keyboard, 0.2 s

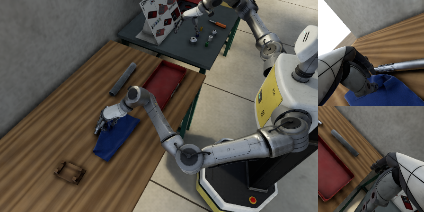R 192 734 1118, 0 100 0, -98 0 17, 104, tips 9 -10 133, 25 112 135, 7 113 135, -11 113 131. L -195 919 610, -17 98 -5, 93 18 31, 21, tips 15 -32 134, 25 -69 135, 6 -70 135, -12 -71 131. Base. Camera 1803, 4 78 62, 100 -5 0

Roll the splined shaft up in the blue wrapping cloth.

L> f6 w14 q3
